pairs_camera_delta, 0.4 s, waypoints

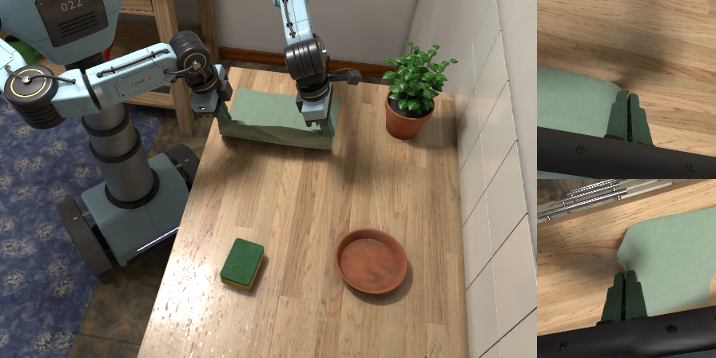R -100 -140 1172, 28 53 80, 17 -85 50, 2. L 137 -110 1149, 31 61 73, -18 79 -59, 2. Camera 1877, 0 -58 -81

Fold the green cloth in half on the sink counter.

R: position x=+13 y=-78 z=+24 rotation rx=+4.5 ry=+6.4 rz=-5.4 grip=-2 | L: position x=+14 y=-80 z=+24 rotation rx=+0.6 ry=-2.5 rz=+1.8 grip=-2
